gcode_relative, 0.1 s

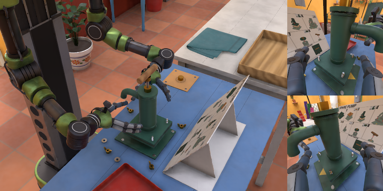R 446 -73 936, 52 81 -28, 83 -55 -6, 126, tips 0 -71 147, 12 73 147, -12 73 147. L 446 75 920, 53 -82 -21, -84 -54 -1, 126, tips 0 75 146, 12 -74 146, -12 -74 147. Base. Camera 953 -737 1737, -43 64 -64, 84 55 -1

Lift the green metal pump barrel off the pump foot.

G4 P0
